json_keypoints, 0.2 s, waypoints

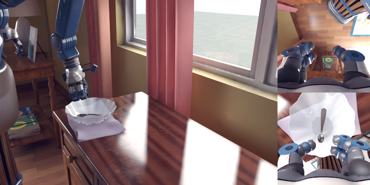R 232 -414 110, 1 -24 -97, -98 -20 4, 33, tips 0 -29 108, 16 28 109, -15 27 109. L 380 3 223, 9 -10 -99, -70 71 -13, 40, tips 0 32 116, 15 -31 118, -15 -30 118. Camera -658 -856 483, 91 22 -35, 23 -97 0
{"right": {"points": [229.9, -385.0, 225.9, 257.8, -408.9, 108.5, 205.5, -419.8, 110.5], "thumb": [0.0, -28.8, 108.0], "index": [15.5, 27.5, 109.2], "middle": [-15.2, 26.9, 108.9]}, "left": {"points": [369.8, 14.8, 342.4, 359.6, 24.3, 219.5, 401.4, -17.9, 227.4], "thumb": [0.0, 32.0, 116.2], "index": [15.3, -30.5, 117.6], "middle": [-15.2, -30.5, 117.7]}}

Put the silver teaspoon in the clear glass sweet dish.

{"right": {"points": [216.6, -411.1, 273.0, 243.8, -429.6, 154.4, 191.0, -440.8, 156.4], "thumb": [0.0, -28.7, 108.1], "index": [15.5, 27.0, 109.2], "middle": [-15.1, 27.1, 108.8]}, "left": {"points": [369.6, 15.3, 342.5, 359.6, 24.7, 219.5, 401.4, -17.6, 227.6], "thumb": [0.0, 32.1, 116.1], "index": [15.3, -30.7, 117.6], "middle": [-15.2, -30.6, 117.7]}}
